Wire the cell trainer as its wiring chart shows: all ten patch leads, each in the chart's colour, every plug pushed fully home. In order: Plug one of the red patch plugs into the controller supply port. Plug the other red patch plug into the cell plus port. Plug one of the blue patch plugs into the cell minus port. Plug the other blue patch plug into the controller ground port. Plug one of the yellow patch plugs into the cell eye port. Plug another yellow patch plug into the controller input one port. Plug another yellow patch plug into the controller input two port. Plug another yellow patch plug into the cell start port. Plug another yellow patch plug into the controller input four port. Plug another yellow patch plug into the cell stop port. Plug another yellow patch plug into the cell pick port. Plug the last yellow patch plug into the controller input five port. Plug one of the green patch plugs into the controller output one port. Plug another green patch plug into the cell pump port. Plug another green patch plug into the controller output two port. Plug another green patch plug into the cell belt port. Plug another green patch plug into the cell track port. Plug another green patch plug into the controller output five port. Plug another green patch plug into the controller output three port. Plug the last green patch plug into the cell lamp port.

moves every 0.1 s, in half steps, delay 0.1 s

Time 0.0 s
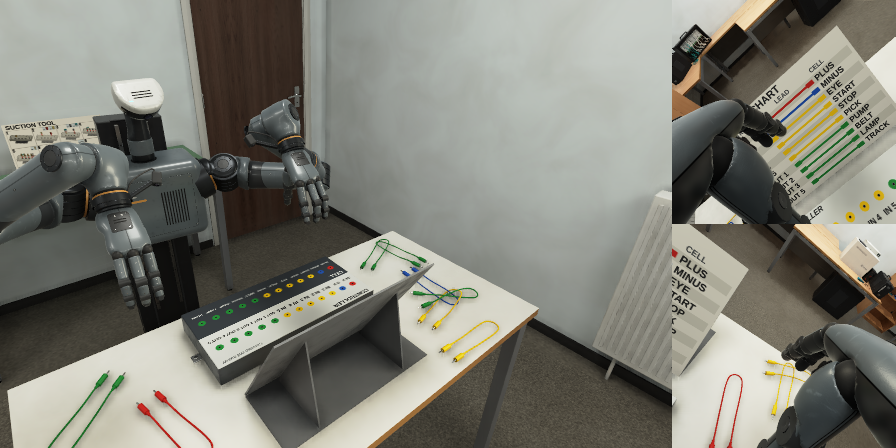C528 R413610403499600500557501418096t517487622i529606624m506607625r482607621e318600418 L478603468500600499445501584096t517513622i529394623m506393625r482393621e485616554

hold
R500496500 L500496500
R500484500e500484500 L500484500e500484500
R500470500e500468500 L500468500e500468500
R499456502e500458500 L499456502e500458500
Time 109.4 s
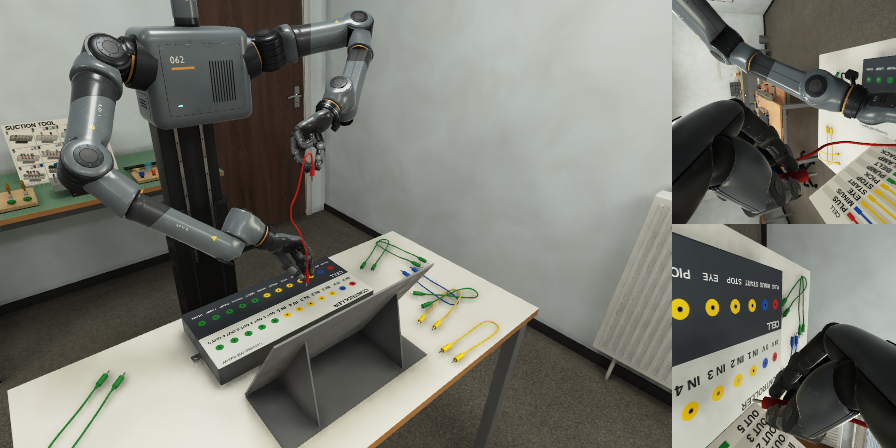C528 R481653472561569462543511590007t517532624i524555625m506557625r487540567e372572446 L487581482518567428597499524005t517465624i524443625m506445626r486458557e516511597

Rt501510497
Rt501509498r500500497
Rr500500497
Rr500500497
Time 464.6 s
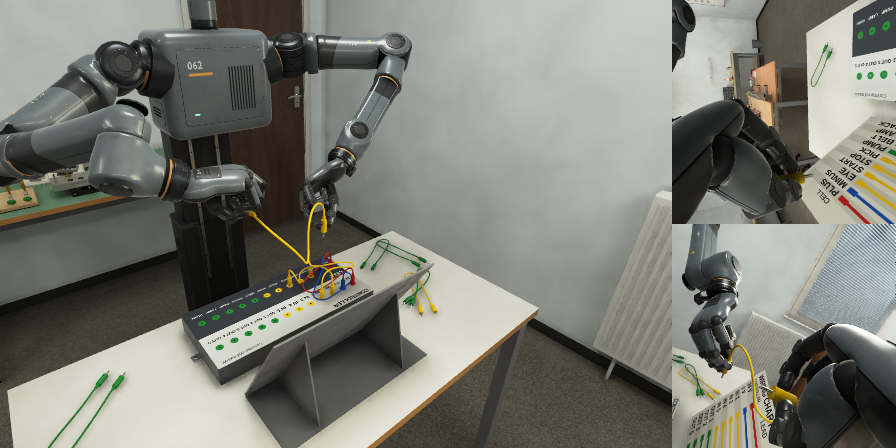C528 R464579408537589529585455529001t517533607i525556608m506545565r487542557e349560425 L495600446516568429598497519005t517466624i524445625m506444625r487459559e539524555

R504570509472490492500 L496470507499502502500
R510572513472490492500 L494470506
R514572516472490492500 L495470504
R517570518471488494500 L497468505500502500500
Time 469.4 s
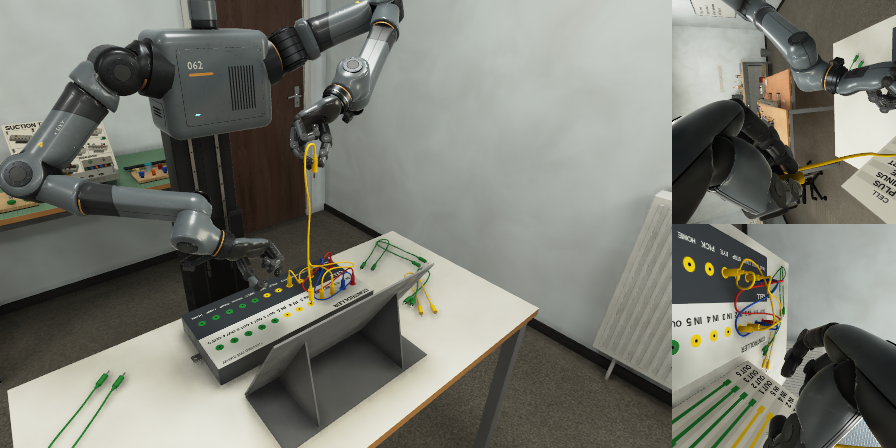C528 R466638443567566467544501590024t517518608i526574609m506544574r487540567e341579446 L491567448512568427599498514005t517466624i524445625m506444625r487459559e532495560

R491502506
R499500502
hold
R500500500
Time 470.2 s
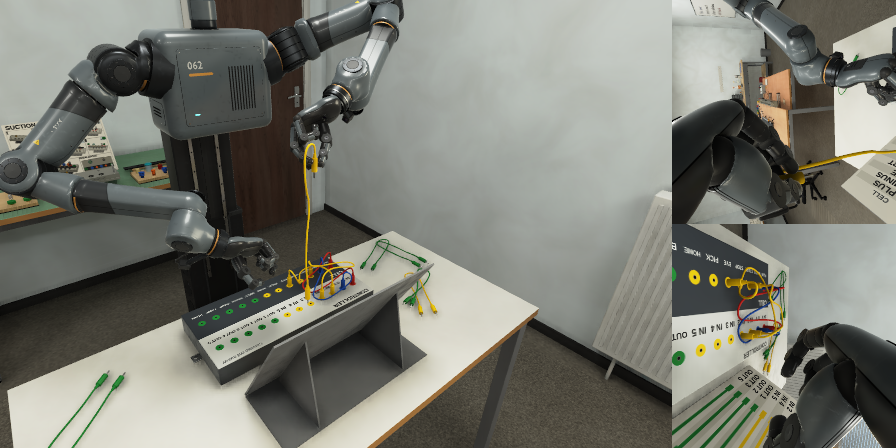C528 R463638445567566467544501590024t517518608i526574609m506544574r487540567e339578447 L491567448512568427599498514005t517466624i524445625m506444625r487459559e532495560

Rt500497505i500505507m500500507
Rt500489513i501516514m500504525
Rt500477514i502526513m500529544
Rt500473508i502525506m500552540
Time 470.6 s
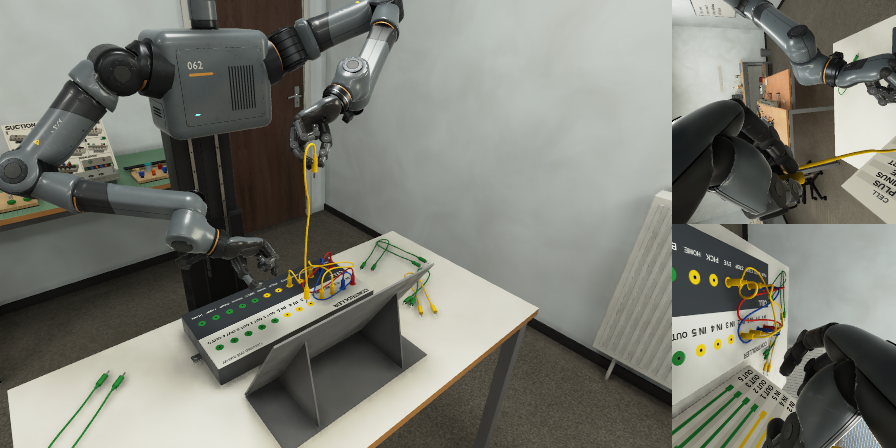C528 R463638445567567467544501590031t517514614i527581618m506543584r487540567e339578447 L491567448512568427599498514005t517466624i524445625m506444625r487459559e532495560

Rm500552523
Rm500536506
Rm500518500
hold
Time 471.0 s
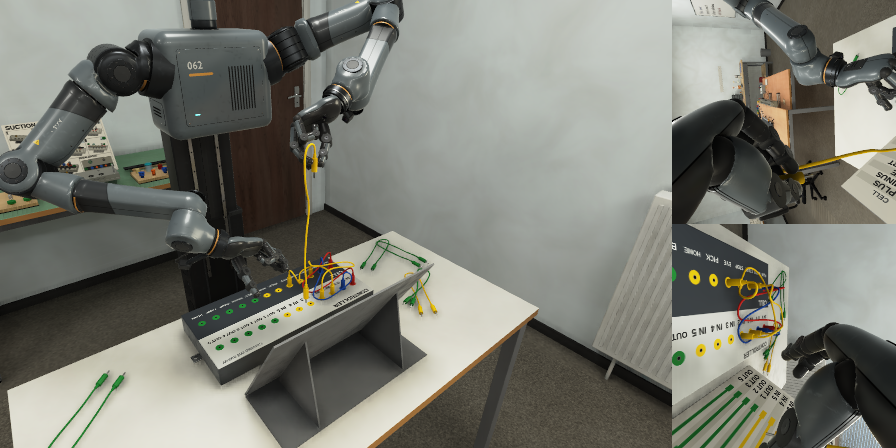C528 R463638445567566467544501590096t517488622i529606623m506599625r487540567e339578447 L491567448512568427599498514005t517466624i524445625m506444625r487459559e532495560

Rt500499500
hold
hold
hold
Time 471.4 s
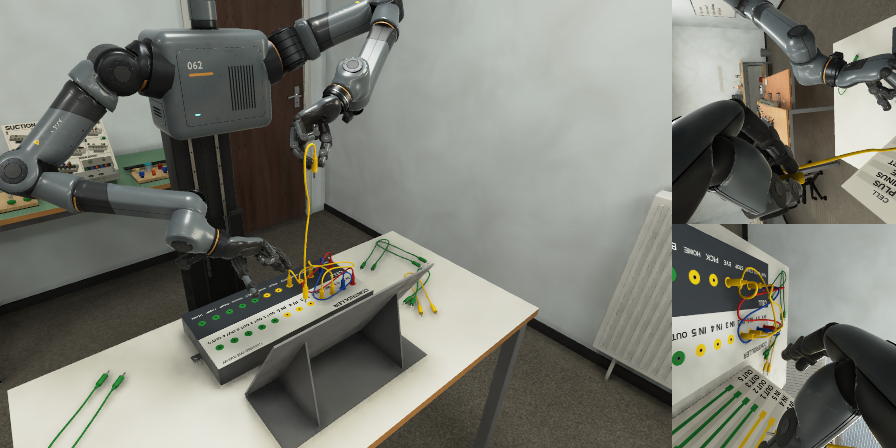C528 R463638445567566467544501590096t517487622i529606623m506607625r487540567e339578447 L491567448512568427599498514005t517466624i524445625m506444625r487459559e532495560

R512500496t500505502i499495501m500494500
R528502489497500501500t500511502i499489501m500489500
R541504483496500500500t500511502i499489501m500488500
R548504480t500510500i499488500m500488500
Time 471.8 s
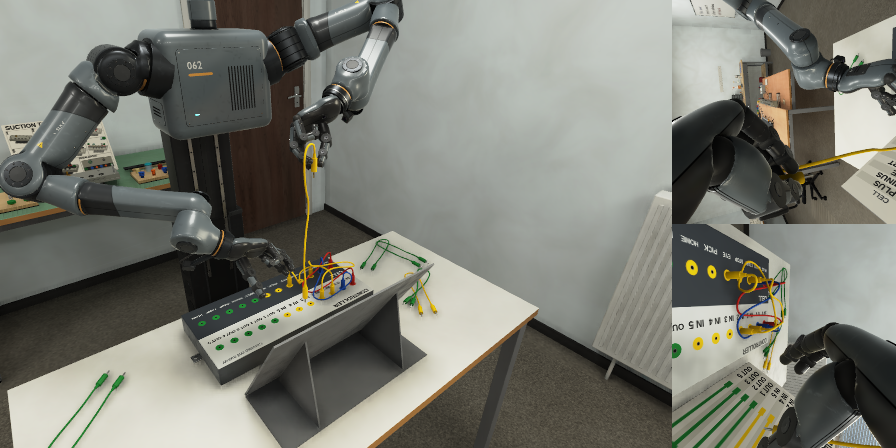C528 R467638443567566466544502590087t517494624i528597625m506599625r487540567e342580447 L491567448512568427599498514005t517466624i524445625m506444625r487459559e532495560

R551504478497500501500t500511500i499488500m500488500
R550502477t500510500i499489500m500488500
R543500480497502501500t500512500i499489500m500488500
R536500484t500511500i499489500m500488500e534516498
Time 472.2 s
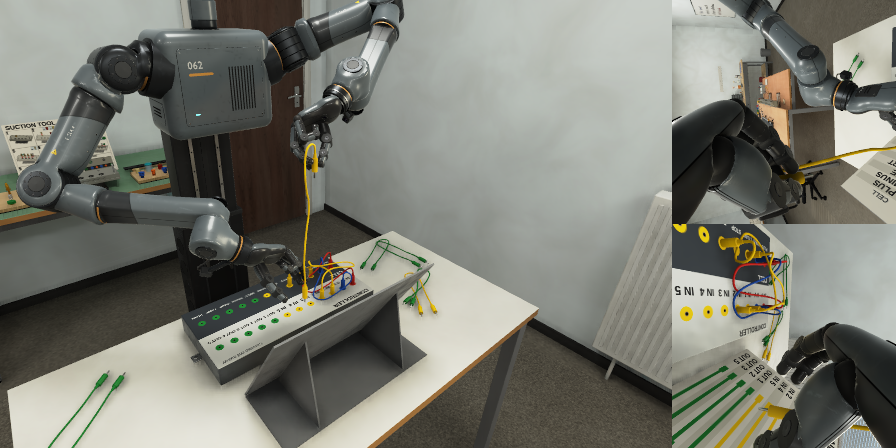C528 R478639438567565465544503590060t517507624i527583625m506584625r487540567e352584444 L491567448512568427599498515005t517466624i524445625m506444625r487459559e532495560

R526500488500500500500t500510500i500495500m500495500
R518498490t500508500i500495500m500495500
R509498496t500501500
R503498499t500503499i500494499m500495499r500500497
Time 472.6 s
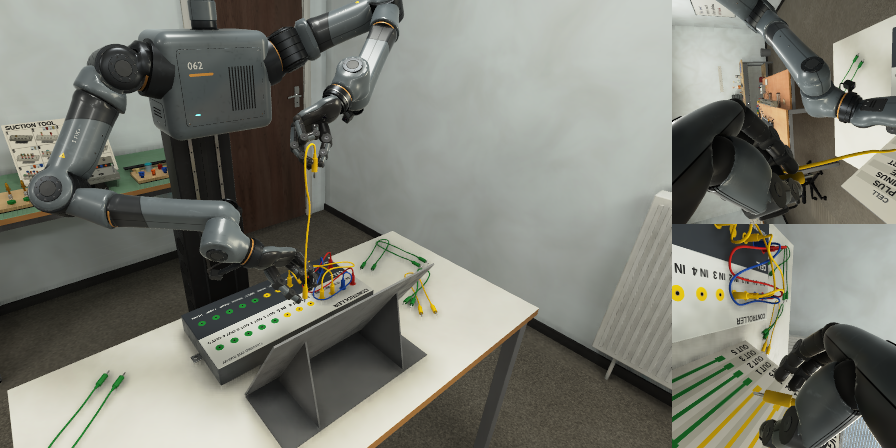C528 R483639436567565465544504590040t517519624i526575625m506575625r487540567e358586442 L491567448512568427599498515005t517466624i524445625m506444625r487459559e532495560

Rt500502500i500499500m500499500r500500501
Rt500504500i500498500m500499500r500500501
Rt500501500i500502500m500501500
hold
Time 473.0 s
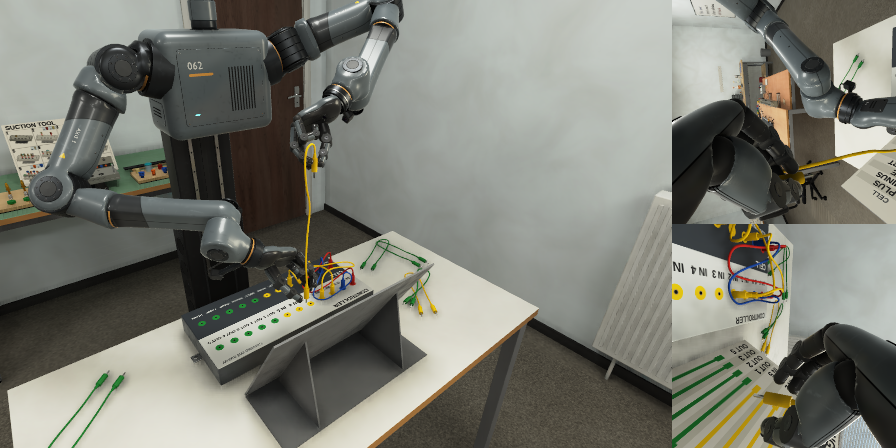C528 R484639436567565465544504590034t517521624i526572625m506573624r487540567e358586442 L491567448512568427599498514005t517466624i524445625m506444625r487459559e532495560

hold
R502502501
R502504501t500503500i500498500m500498500
Rt500505500i500496500m500496500
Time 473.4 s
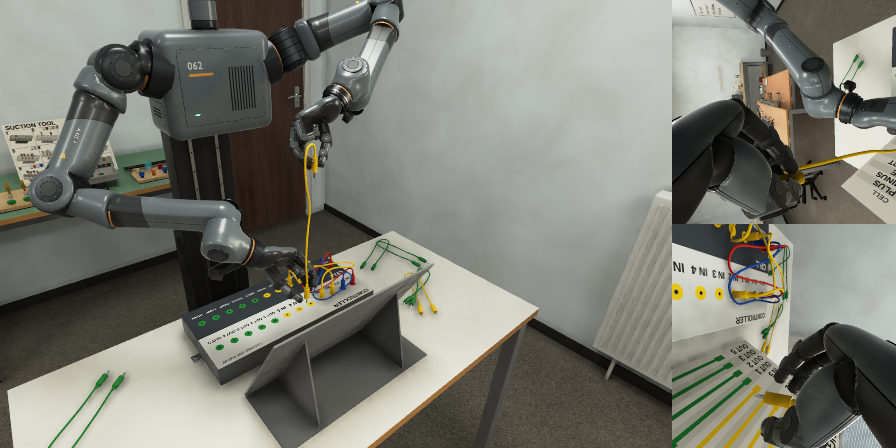C528 R484639436567565465544504590036t517521623i526573624m506573624r487540567e358586442 L491567448512568427599498514005t517466624i524445625m506444625r487459559e532495560

Rm500496500
Rt500504500i500496500m500496500
R500500500t500504500i500496500m500496500
Ri500496500m500496500
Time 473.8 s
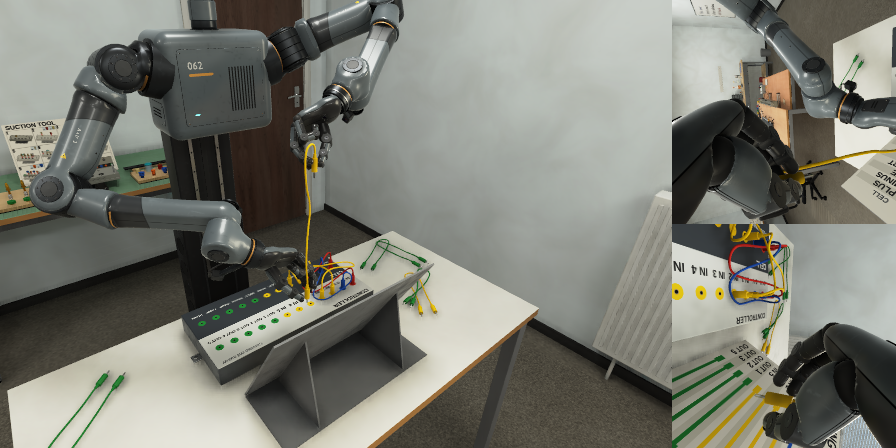C528 R484639436567565465544504590026t517526623i525568624m506568624r487540567e358586443 L491567448512568427599498514005t517466624i524445625m506444625r487459559e532495560

Rt500503500i500496500m500496500
Rt500503500i500496500m500496500
Rt500504500i500496500m500496500
Rt500504500i500496500m500496500
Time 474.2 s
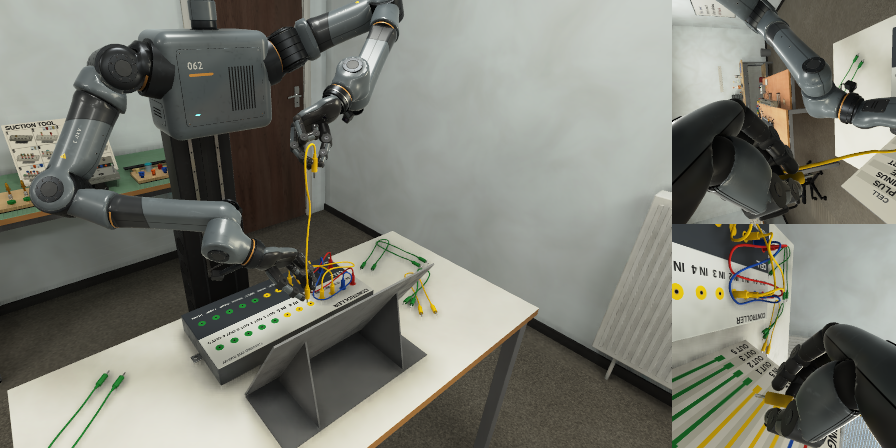C528 R484640436567565465544504590017t517530624i525563624m506563624r487540567e358586443 L491567448512568427599498514005t517466624i524445625m506444625r487459559e532495560

Rt500504500i500496500m500496500
Rt500504500i500496500m500496500
Rt500504500i500495500m500496500
Rt500499500i500495500m500501500
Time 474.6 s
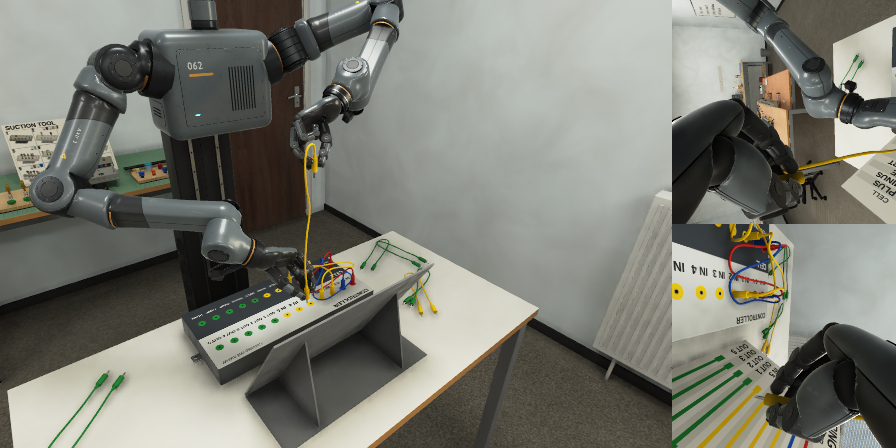C528 R484640436567565465544504590008t517534624i525559625m506559625r487540567e358586443 L491567448512568427599498514005t517466624i524445625m506444625r487459559e532495560

Rt500501500i500499500m500499500
Rt500507498i500498499m500497499r500500499
Rt501511497i500497498m500495498r500500497
Rt500508498i500497499
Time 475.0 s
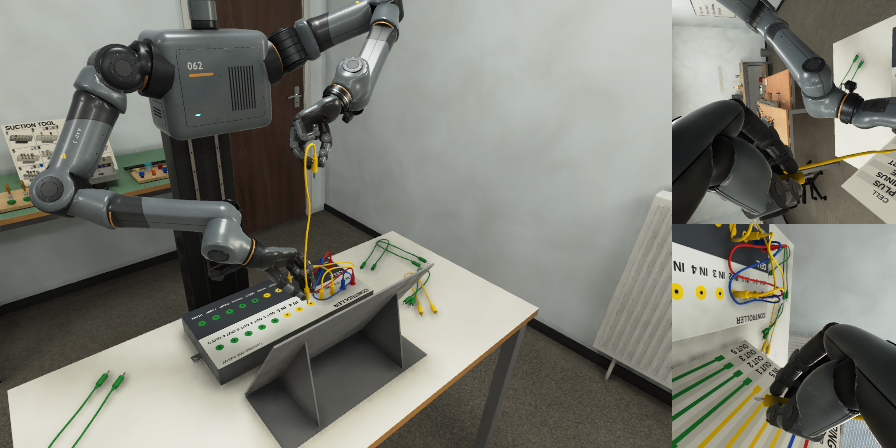C528 R484640436567565465544504590007t517534624i524557625m506558625r487540566e358586443 L491567448512568427599498514005t517466624i524445625m506444625r487459559e532495560

Rr500500497
Rm500496499r500500497
Rr500500497
hold
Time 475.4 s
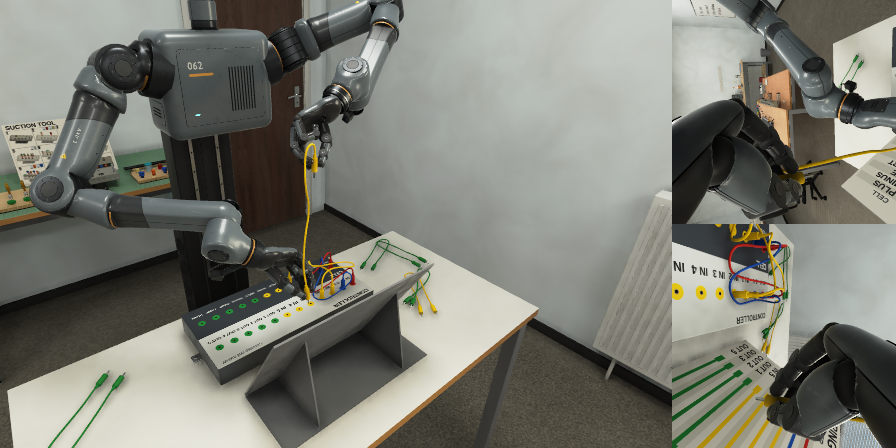C528 R484640436567565465544504590006t517535624i524557625m506558625r487540562e358586443 L491567448512568427599498514005t517466624i524445625m506444625r487459559e532495560

Rt501508498i500497499r500500497
hold
Rr500501498
R499500502m500495498r500501498 L501502503
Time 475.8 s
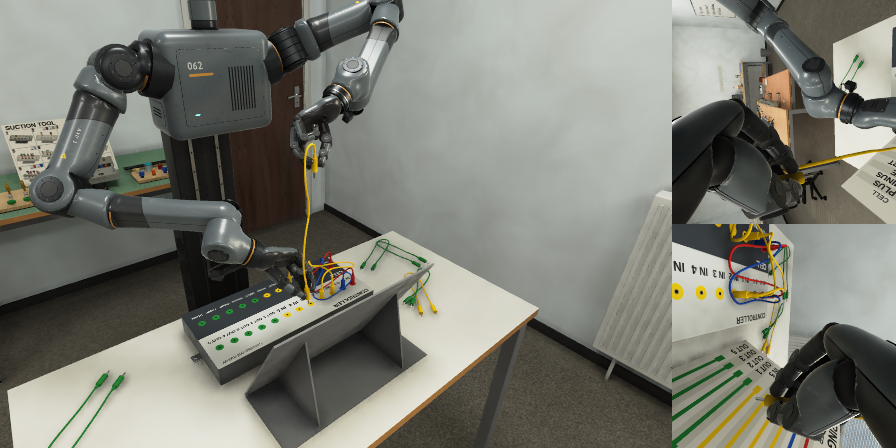C528 R484640436567565465544504590005t517536624i524556624m506558625r487540559e358586443 L491567448512568427599498514005t517466624i524445625m506444625r487459559e532495560

R498500508502500501500t500508498 L507510511
R495500516502498504500 L513522524499498502500
R494500522501498506500r500501499 L517534537
R492500528501498506500 L519544545500498500500e506540544
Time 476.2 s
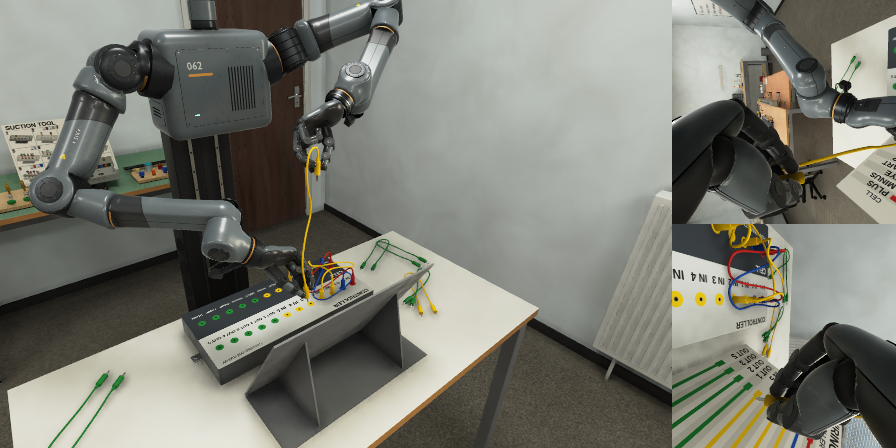C528 R483640438566567466543504590005t517536624i524556624m506558625r487541557e358586443 L493570452512568427599499515005t517466624i524445625m506444625r487459559e533497563

R491502530503498507500 L518546551
R492504528505498508500t500509497i500496499 L518544551502498501500e496538552
R490506527505496508500r500501500 L516546550
R489506529503496507500 L516548547500498500500
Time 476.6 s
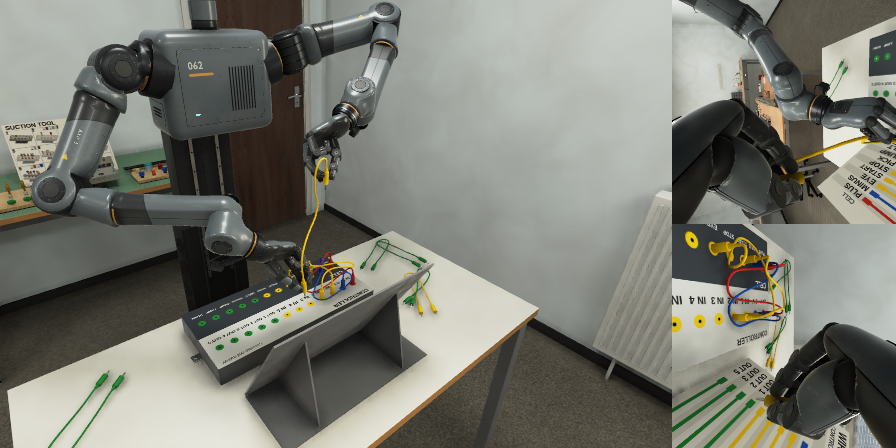C528 R481640444563571468542504591005t517536624i524556624m506558625r486542557e357587444 L497580463513568428599499517005t517466624i524445625m506444625r487459559e533505573

R490508527503498507500m500494498 L514546546500496500500
R493508526505498508500 L511546547
R493508526505496508500 L510546548500498500500
R495510527501496506500 L510546548500498500500
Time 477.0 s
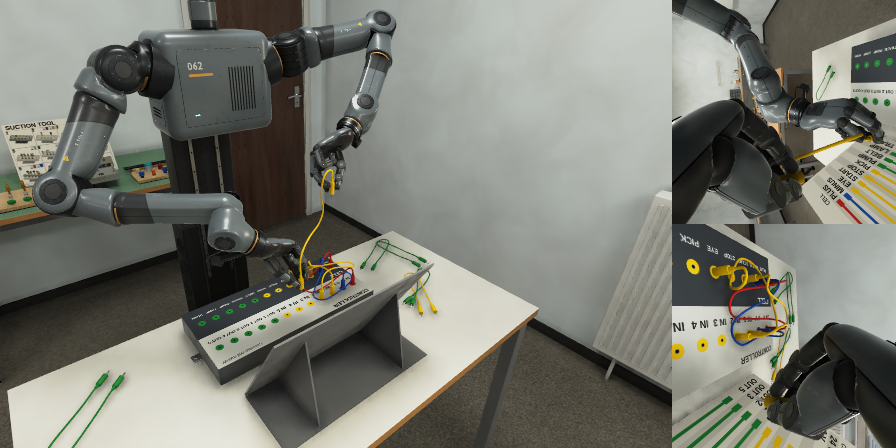C528 R479642450560575472539503592005t517536624i524556624m506558625r486543557e357588446 L500590473514568428598499519005t517466624i524445625m506444625r487459559e530511582

R493512526501498503500 L508550547500496500500
R491512525e497508520 L505550545502496501500
R493516524500498500500 L504550547502494501500
R494520522 L506548548501494498500t500492498m500505498r500499499
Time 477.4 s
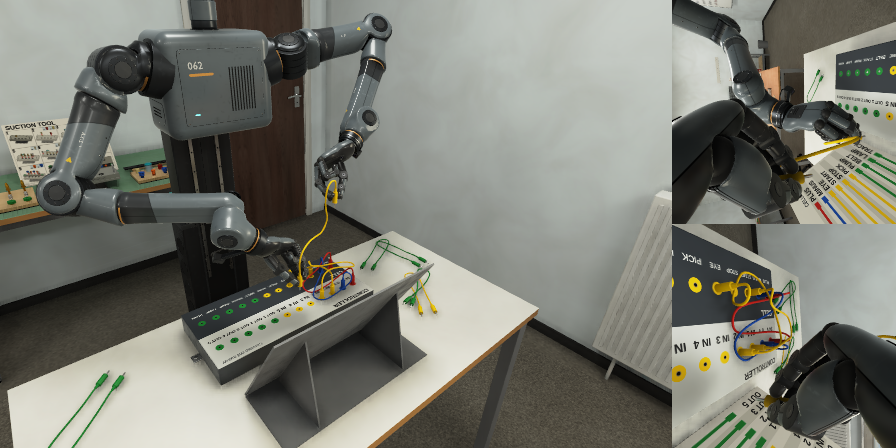C528 R478645456559576473538503593005t517536624i524556624m506558625r486543557e357589448 L501601483516568428598500521005t517466624i524445625m506444625r487459559e528513589

R495520520500498500500 L505548550501494498500t500493498
R496520518 L502548550500494500500t500492498i500503499
R496524518500498500500 L500548549500494500500
R496526518 L501548548501494498500i500504499
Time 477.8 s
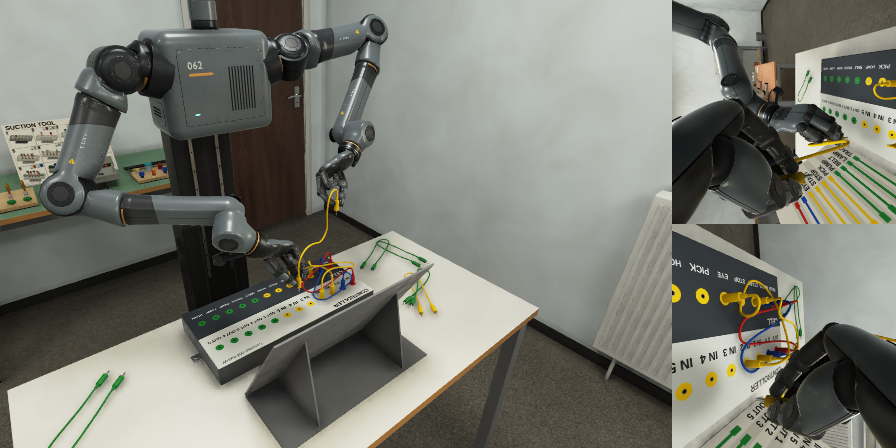C528 R477650460559576474537504593005t517536624i524556624m506558625r486543557e357590451 L502612495519568429597500526005t517466624i524445625m506444625r487458558e525514593

R497526512500498500500 L499550547501496498500t500491497m500506497r500500499
R499528509 L497550547500496500500t500490497
R500530507 L495544542500494500500t500492498m500505498
R500528504 L493536534t500493498i500503499
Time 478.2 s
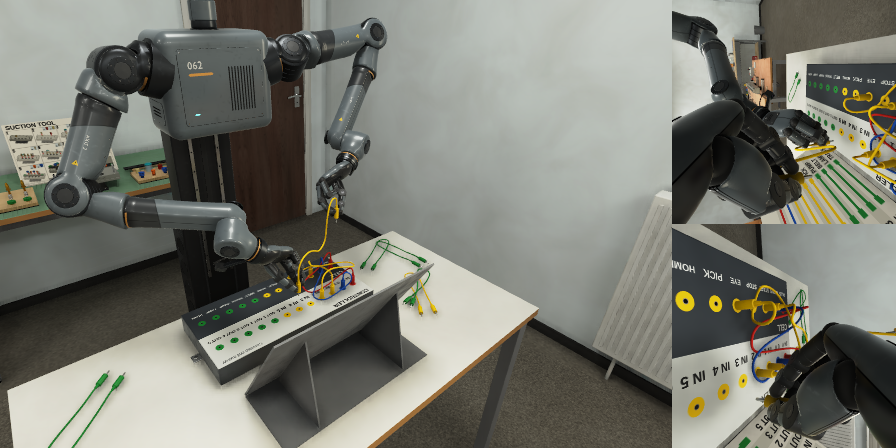C528 R476656463559576475535504593004t517536624i524556624m506558625r486543557e358591452 L502622505522568430596500530004t517466624i524445625m506444625r486458557e525516594

R499528502e507506507 L496528526503498499500t500492498
R500528500 L498518518503498499500t500493498i500502499
R500526500 L498508511r500500501
R500520500t501510497
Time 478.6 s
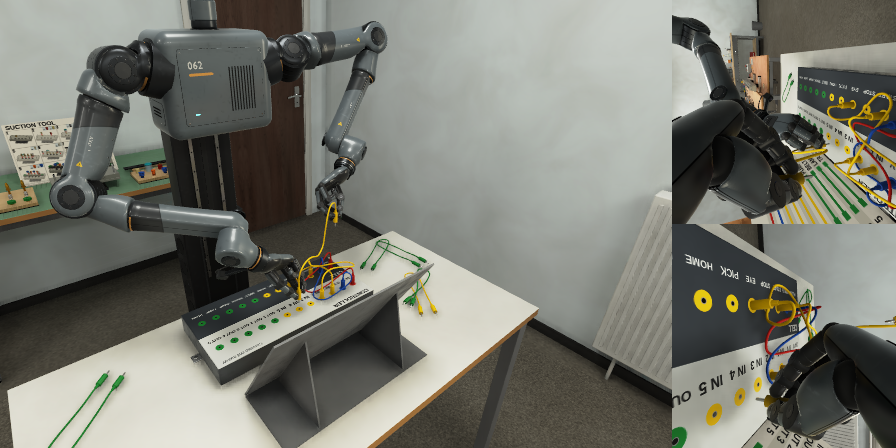C528 R476662463559576474535504593004t517536624i524556624m506558625r486543557e359593453 L501627510524568431595499531005t517466624i524445625m506444625r486458557e525518595

R499516502i500496499 L500500500
R500512500
hold
hold
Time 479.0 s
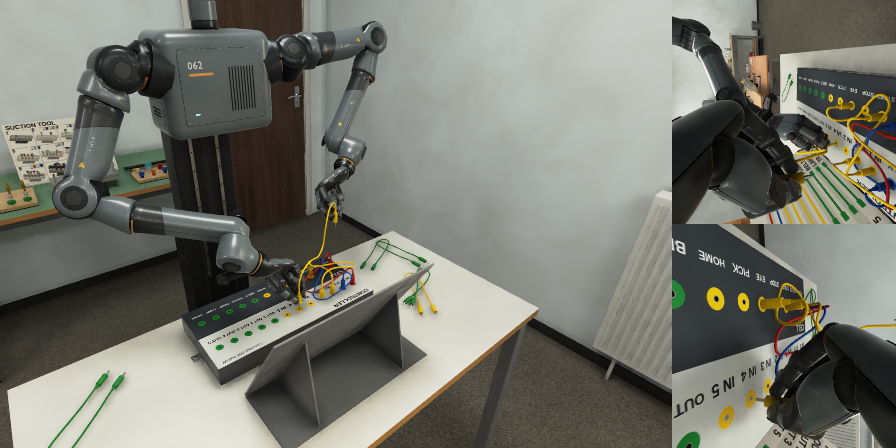C528 R476665463559576475535504593004t517536624i524555625m506558625r486543557e361593453 L501628510524568431595499532005t517466624i524445624m506444625r487458558e525518595

hold
R499500502
R499502502
R500504500
R500504500
R500504500
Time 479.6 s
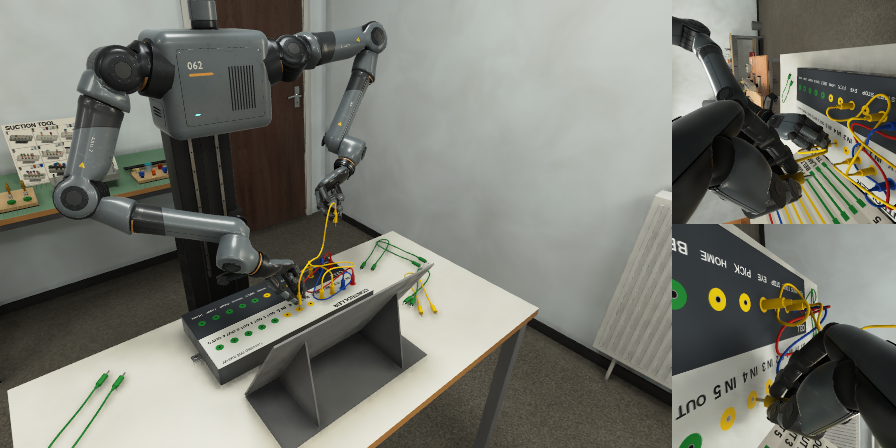C528 R476666464559576475535504593004t517536624i524555625m506558625r486543557e361593453 L501628510524568431595499531005t517466624i524445624m506444625r487458558e525518595

R500504500
R500504500
R500506500
R500506500
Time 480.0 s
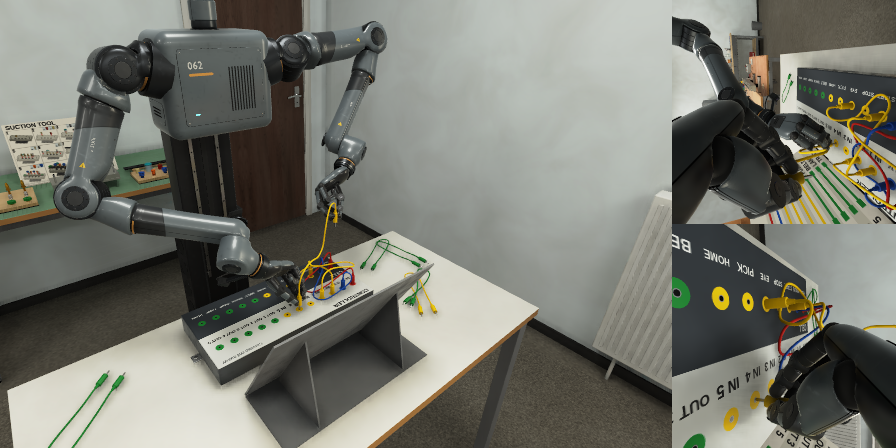C528 R476667464559576475535504593004t517536624i524555625m506558625r486543557e361593453 L501628510524568431595499531005t517466624i524445624m506444625r487458558e525518595

R500504500
R500504500
hold
hold
